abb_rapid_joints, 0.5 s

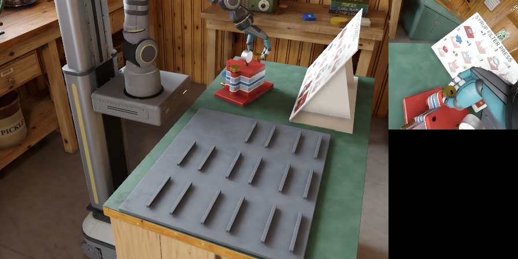R joints -61 -6 -34 120 -21 30 27, 437 174 125, -1 0 -100, 97 25 -1, 23, tips 13 23 104, 18 58 105, 3 59 105. Torso joints 489. Base. Camera 728 -1112 657, -32 77 -55, 92 38 -1
MoveAbsJ [-61.1,-5.6,-33.9,119.6,-20.5,30.5,26.7], vmax, fine, tool0;
g_MoveTo 23.2;
Set_thumb [13.1,22.7,104.1];
Set_index [17.7,58.3,104.7];
Set_middle [3.4,58.7,105.2];
Set_torso [489.3];
Set_base [0.0,0.0,0.0];

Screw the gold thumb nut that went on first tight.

MoveAbsJ [-59.3,2.3,-23.6,112.4,-39.8,51.4,79.7], vmax, fine, tool0;
g_MoveTo 8.3;
Set_thumb [13.9,39.1,99.0];
Set_index [16.9,47.0,101.7];
Set_middle [3.4,51.6,102.2];
